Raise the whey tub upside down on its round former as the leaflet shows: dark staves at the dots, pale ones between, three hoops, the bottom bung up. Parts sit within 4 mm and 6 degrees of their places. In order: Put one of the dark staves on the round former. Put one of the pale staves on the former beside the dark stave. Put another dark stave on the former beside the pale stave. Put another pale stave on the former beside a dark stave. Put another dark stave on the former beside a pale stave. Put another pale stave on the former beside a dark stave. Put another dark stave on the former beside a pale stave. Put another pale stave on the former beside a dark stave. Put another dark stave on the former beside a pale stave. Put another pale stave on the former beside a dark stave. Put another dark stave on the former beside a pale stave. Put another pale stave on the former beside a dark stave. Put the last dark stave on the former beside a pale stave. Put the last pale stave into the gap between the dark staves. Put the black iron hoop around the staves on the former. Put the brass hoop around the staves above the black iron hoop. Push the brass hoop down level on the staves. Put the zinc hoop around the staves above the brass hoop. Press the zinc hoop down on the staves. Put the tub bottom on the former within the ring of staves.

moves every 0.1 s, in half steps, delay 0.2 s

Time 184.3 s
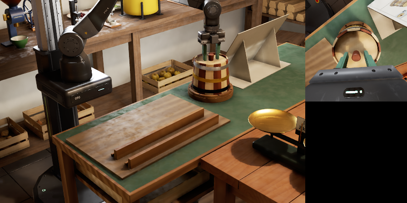C527 R558691734501600499596500526050e475591749

R498464499
R496440501
R496420501
R497408501
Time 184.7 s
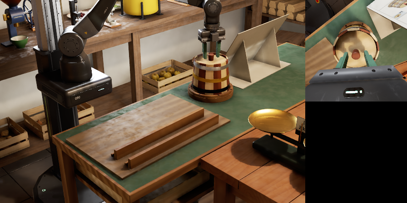C527 R558686734501600499596500527050e473589749

R497410501
R497430501
R497454501
R498478499
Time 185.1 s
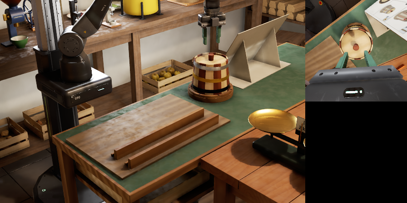C527 R558668734501600499596499527050e468585749

hold
hold
R496498501
hold
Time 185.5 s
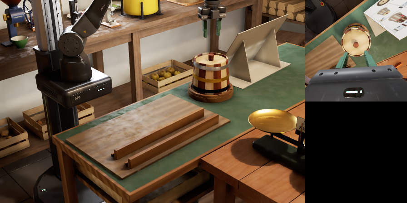C527 R558664734501600499596500527050e468585749

hold
hold
hold
hold
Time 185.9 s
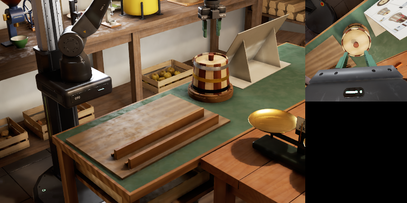C527 R558664734501600499596500527050e468585749

hold
hold
hold
hold
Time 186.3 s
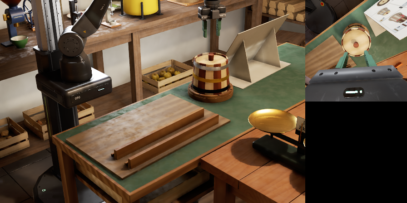C527 R558664734501600499596500527050e468585749

done
